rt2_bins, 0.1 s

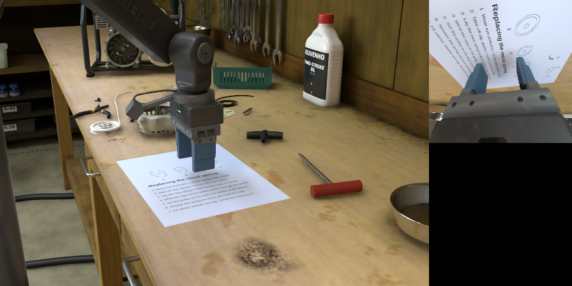R 428 -192 43, 0 0 -100, 66 75 0, 57. Camera -323 -558 379, 86 38 -35, 40 -92 -1

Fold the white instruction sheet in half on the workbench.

0 128 128 127 128 128 128 100
